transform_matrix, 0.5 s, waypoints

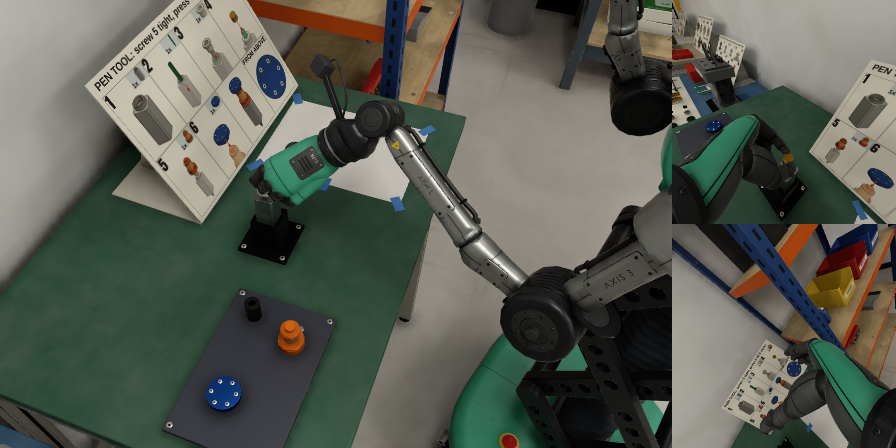R 507 -31 447, 61 74 -29, 70 -67 -24, 96, tips 15 -12 123, 21 106 124, 4 106 125, -13 107 122, -28 104 102. L 583 322 163, 63 -10 -77, -15 -99 0, 5, tips 16 -32 124, 16 -59 126, 6 -45 63, -10 -42 56, -22 -41 51. Base. Camera 108 764 841, 38 -50 -78, -79 -61 0
right matrix: 0.376 0.701 0.606 0.507 0.055 -0.670 0.740 -0.031 0.925 -0.245 -0.290 0.447; gripper: 0.096; thumb: 0.015 -0.012 0.123; index: 0.021 0.106 0.124; middle: 0.004 0.106 0.125; ring: -0.013 0.107 0.122; little: -0.028 0.104 0.102
left matrix: 0.760 -0.152 0.632 0.583 -0.118 -0.988 -0.095 0.322 0.639 -0.003 -0.769 0.163; gripper: 0.005; thumb: 0.016 -0.032 0.124; index: 0.016 -0.059 0.126; middle: 0.006 -0.045 0.063; ring: -0.010 -0.042 0.056; little: -0.022 -0.041 0.051
base: 0.000 0.000 0.000

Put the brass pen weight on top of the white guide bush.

right matrix: 0.376 0.701 0.606 0.507 0.055 -0.670 0.740 -0.031 0.925 -0.245 -0.290 0.448
left matrix: 0.760 -0.151 0.632 0.583 -0.118 -0.988 -0.095 0.323 0.640 -0.002 -0.769 0.153; gripper: 0.000; thumb: 0.016 -0.043 0.121; index: 0.018 -0.048 0.122; middle: 0.006 -0.045 0.062; ring: -0.011 -0.042 0.056; little: -0.021 -0.041 0.051
